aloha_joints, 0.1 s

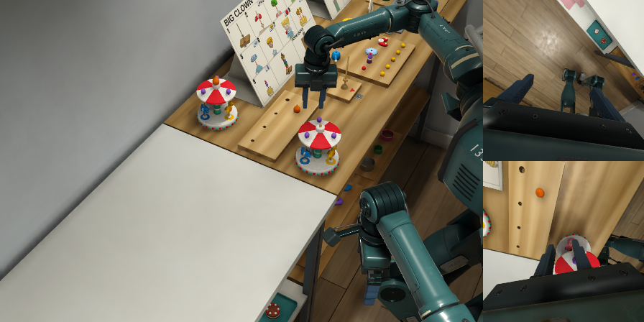R joints 86 76 -87 106 -91 90 118, 413 -396 138, 0 0 -100, -100 -2 0, 33. L joints 94 63 -74 127 -76 105 -114, 340 240 242, 0 0 -100, 0 -100 0, 110. Torso joints 358. Base. Camera 541 959 1261, 4 -71 -71, -100 -5 -1
[1.642, 1.103, -1.283, 2.223, -1.326, 1.826, -1.985, 1.00, 1.504, 1.335, -1.515, 1.845, -1.588, 1.565, 2.065, 0.30, 0.358, 0.000, 0.000, 0.000]

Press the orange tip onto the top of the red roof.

[1.642, 1.103, -1.283, 2.223, -1.326, 1.827, -1.985, 1.00, 1.472, 1.334, -1.511, 1.660, -1.596, 1.535, 1.863, 0.30, 0.358, 0.000, 0.000, 0.000]
